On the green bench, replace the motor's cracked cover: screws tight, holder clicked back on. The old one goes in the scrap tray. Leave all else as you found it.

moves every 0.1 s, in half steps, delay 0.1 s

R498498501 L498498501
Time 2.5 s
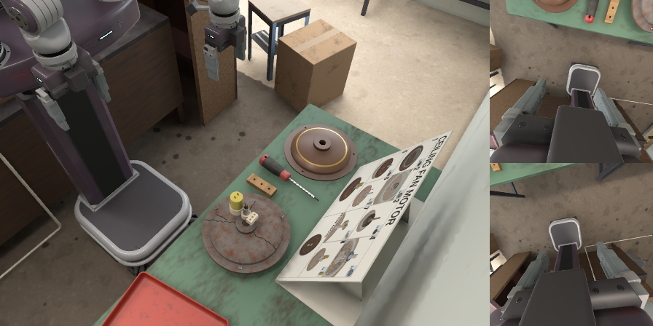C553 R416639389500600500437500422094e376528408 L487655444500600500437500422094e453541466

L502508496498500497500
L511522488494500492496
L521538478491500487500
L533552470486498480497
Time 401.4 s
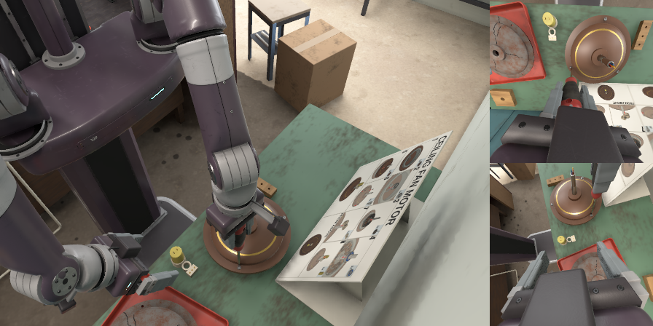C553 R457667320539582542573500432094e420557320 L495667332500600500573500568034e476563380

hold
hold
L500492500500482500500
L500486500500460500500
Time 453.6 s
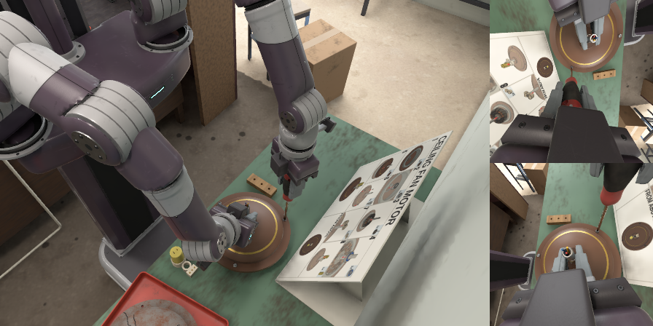C553 R501692358534571562587501451019e455589334 L523670361500600499452501588033e493559395

L497502502502526499500
hold
hold
L499500503501500502500
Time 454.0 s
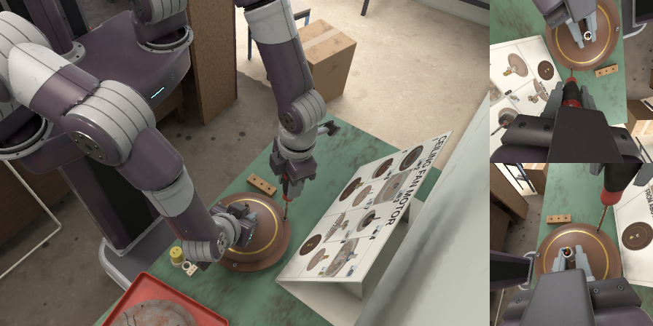C553 R501692358534571562587501451019e455589334 L523670361500600499463501593033e493559395

L498496501501494502500
L498492504500490500500
L496486501502490499500
L496482501
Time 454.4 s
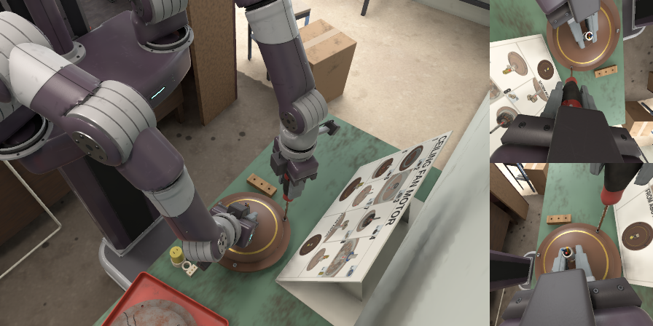C553 R501692358534571562587501451019e455589334 L523669362500600499458501591033e492558395

L498486501
L500492500
L500496500
hold
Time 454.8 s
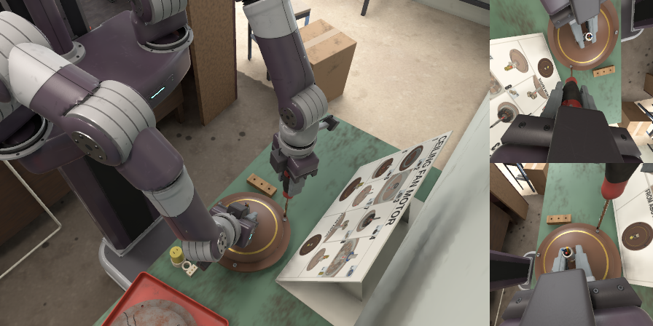C553 R501692358534571562587501451019e455589334 L523667361500600500457500590033e492557395

hold
L497490502500482500500
L496482505500460500500
L495478513500436500500
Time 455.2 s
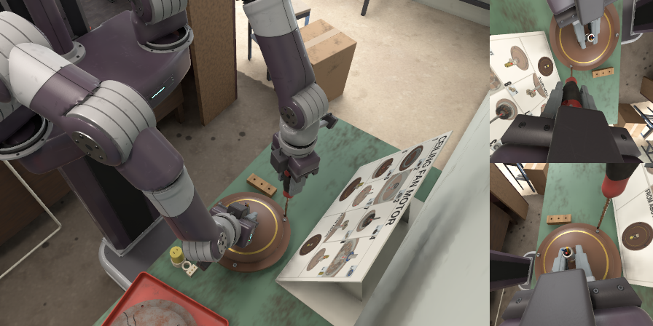C553 R501692358534571562587501451019e455589334 L523666362500600500445500584033e491556396

L493480525500418500500
L491482533500410500500
L486484539500408500500
L482488537500408500500
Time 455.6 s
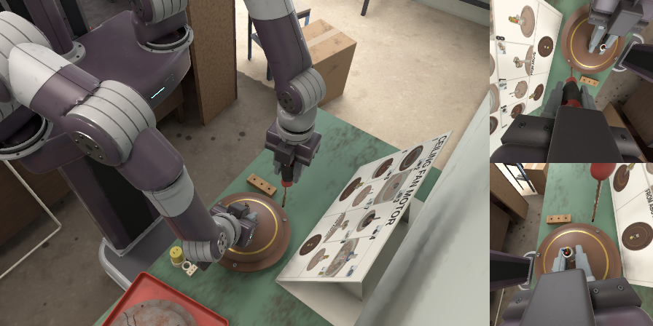C553 R501692358534571562587501451019e455589334 L521662368500600500406501534033e490551401

L480492534501408502500
L472496529501410502500
L468498524501410502500
L464498522500408500500
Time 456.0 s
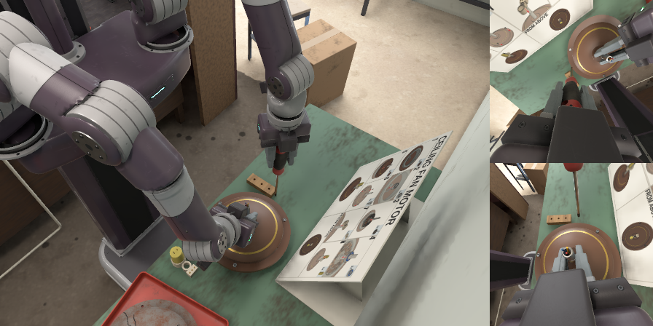C553 R501692358534571562587501451019e455589334 L516661374500600500405500468033e487548404

L465498524500408500500
L465498524500408500500
L467498523499408503500
L462500519498408501500
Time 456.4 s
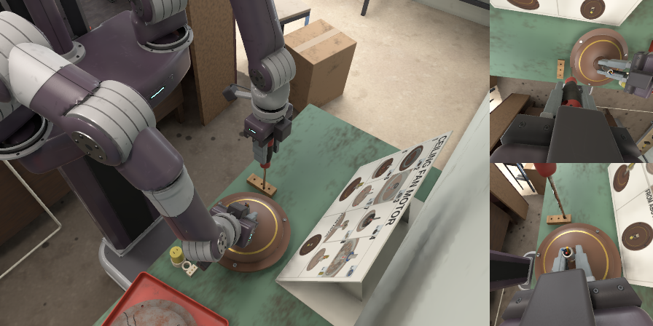C553 R501692358534571562587501451019e455589334 L509661379500600500447500415033e483545406

L459500511500408500500
L457498505500410500500
L458498500501410502500
L460498499499408503500
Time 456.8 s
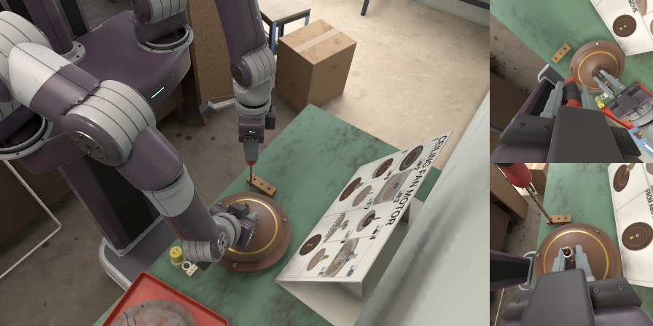C553 R501692358534571562587501451019e455589334 L501662380500600500511500401033e479543407

L457498498498408501500
L456498496500408500500
L458500495500408500500
L463500492498408501500
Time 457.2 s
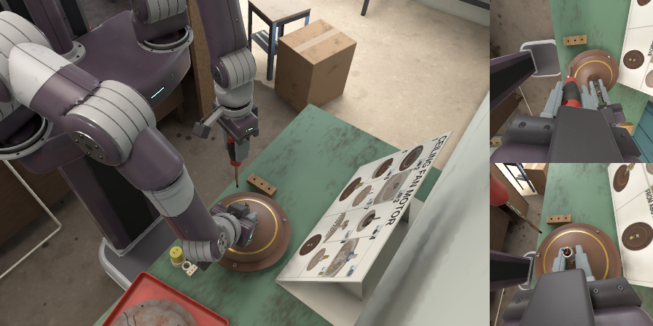C553 R501692358534571562587501451019e455589334 L492662380500600500571500430033e474542406

L465500485498408501500
L462502477500408500500
L465504473500414500500
L472510481498442501500
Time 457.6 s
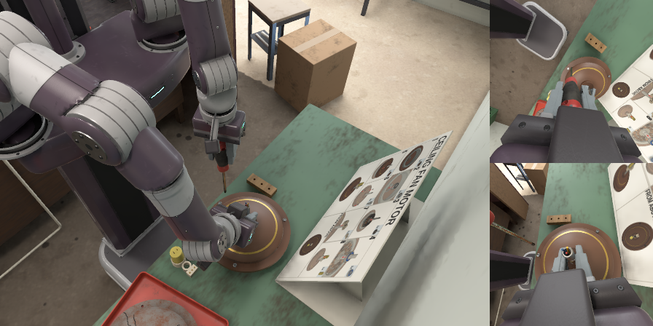C553 R501692358534571562587501451019e455589334 L485663375501600500599499489033e470543403

L480516485498474501500
L487520492500492500500
L496518498
L500510500
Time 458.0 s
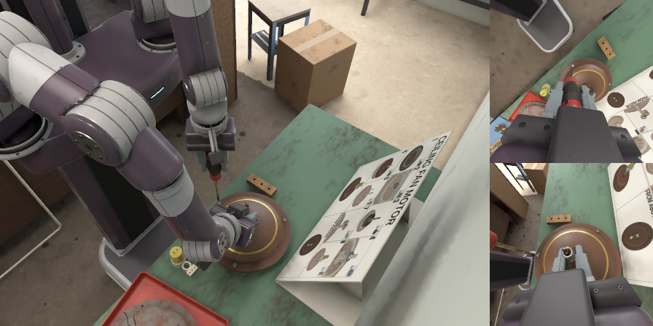C553 R501692358534571562587501451019e455589334 L482667373500600500600500501033e470546399

hold
hold
hold
L501500502
L502502503
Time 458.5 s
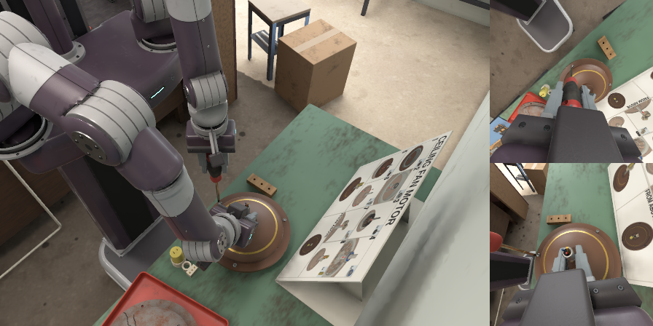C553 R501692358534571562587501451019e455589334 L482667373500600500600500501033e470546399

L502504503
L499506503
L498506501
L497506502500502500500
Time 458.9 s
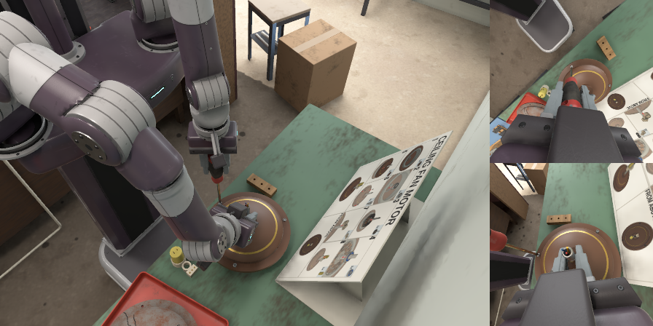C553 R501692358534571562587501451019e455589334 L483669373500600500600500501033e471547398

L497504502500516500500
L498502501500532500500
L498500501500552500500
L498500501500568500500
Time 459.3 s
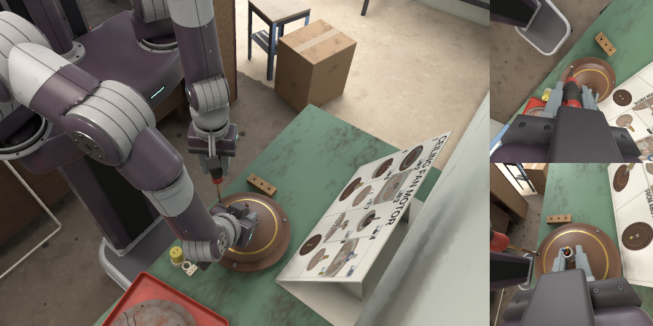C553 R501692358534571562587501451019e455589334 L483669373500600500598500479033e471548398

L498500501500576500500
L499500503500576500500
L499500503500574500500
L499500503500574500500
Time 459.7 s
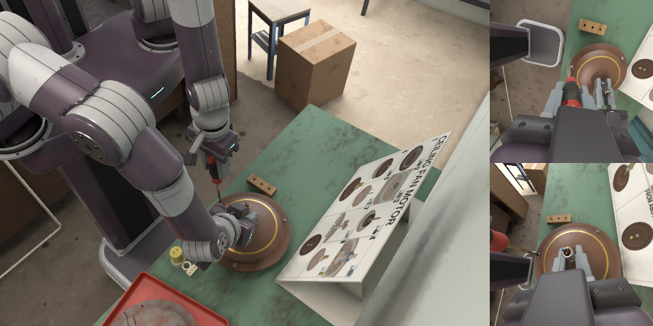C553 R501692358534571562587501451019e455589334 L483669373500600499572500430033e471548398

L499500503500576500500
L499500503500576500500
L498500501502576499500
L498500501502576499500
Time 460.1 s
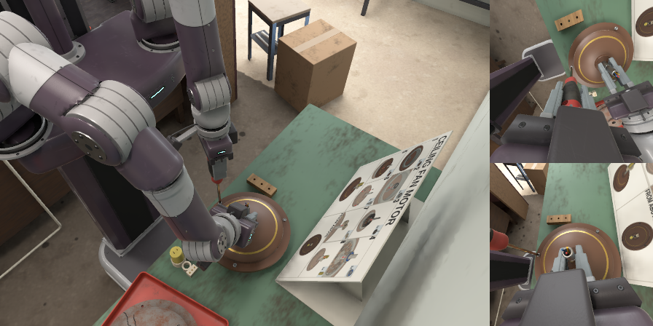C553 R501692358534571562587501451019e455589334 L483669373500600499523499403033e472548398

L498500501502576499500
L499500503500574500500
L499500503500574500500
L498500501502576499500
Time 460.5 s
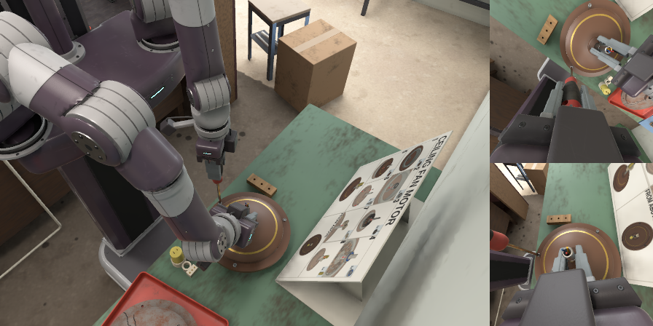C553 R501692358534571562587501451019e455589334 L483669373500600499468499405033e472548398

L498500501502576499500
L498500501502576499500
L498500501502574499500
L497500502502576499500
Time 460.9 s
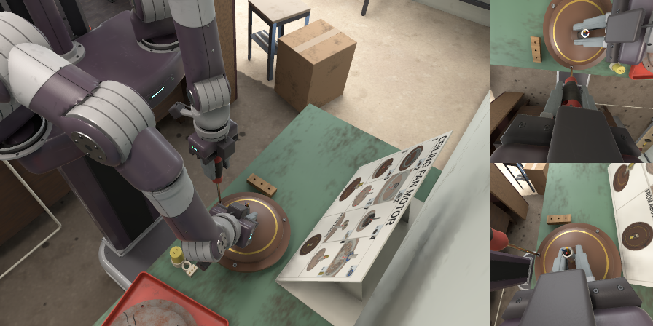C553 R501692358534571562587501451019e455589334 L483669373500600499422500437033e472548398

L498500504500576500500
L498500504500574500500
L497500502502574499500
L498500501502576499500
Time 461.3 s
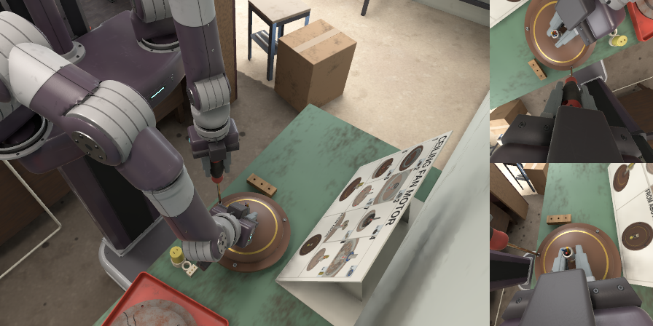C553 R501692358534571562587501451019e455589334 L483669373500600499401500488033e471548398

L500500500503576501500
L497500502502576499500
L497500502502576499500
L498500504500576500500
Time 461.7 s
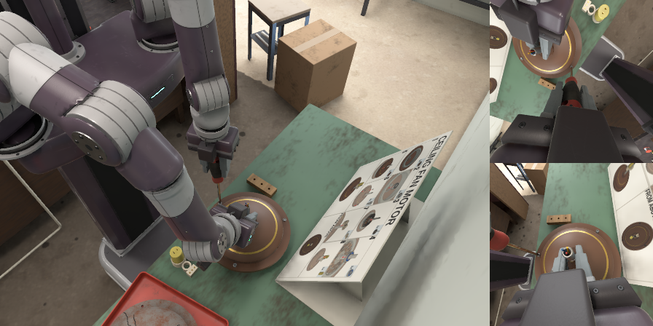C553 R501692358534571562587501451019e455589334 L483669373501600499410501543033e471548398

L501500502501574502500
L497500502502574499500
L498500501502576499500
L499498503500576500500
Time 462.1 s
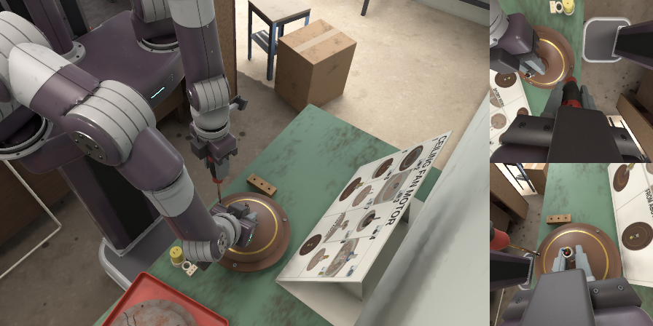C553 R501692358534571562587501451019e455589334 L483670373500600499446501584033e471548398

L501498504500576500500
L498498501502574499500
L499498503502560499500
L498498501502542499500
